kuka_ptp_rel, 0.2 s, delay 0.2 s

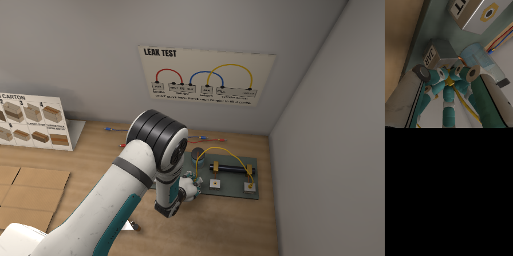R joints 9 77 114 2 -54 2, 539 -87 95, 67 -15 -73, 71 -17 69, 17, tips 0 -15 147, 14 -5 147, 10 14 147, -10 14 147, -14 -4 146. Torso joints 955. Base. Camera 235 -199 1069, 49 19 -85, 37 -93 0

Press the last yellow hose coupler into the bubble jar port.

PTP_REL {A1 0.03, A2 0.48, A3 -0.33, A4 -0.03, A5 -0.14, A6 0.00}
GRIP(4.4)
SET_ring({ring_x 1.1, ring_y 0.0, ring_z 0.5})
